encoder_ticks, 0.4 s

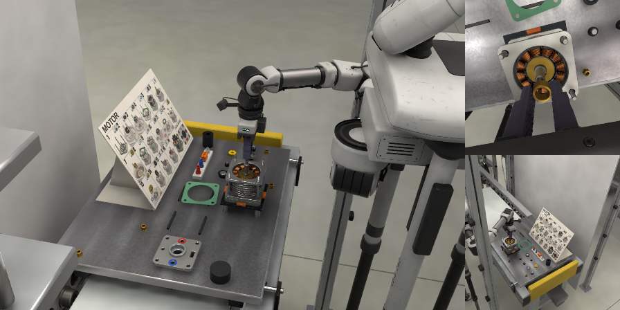R joints 106 102 -75 132 -71 93 33, 509 -208 191, 0 0 -100, -9 -100 0, 21. Torso joints 684. Base. Camera 451 971 965, 7 -83 -56, -99 -11 3
3253,3206,1199,3547,1239,3111,2428,21,684,0,0,2048

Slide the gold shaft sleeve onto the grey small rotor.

3251,3202,1189,3553,1229,3104,2433,0,684,0,0,2048
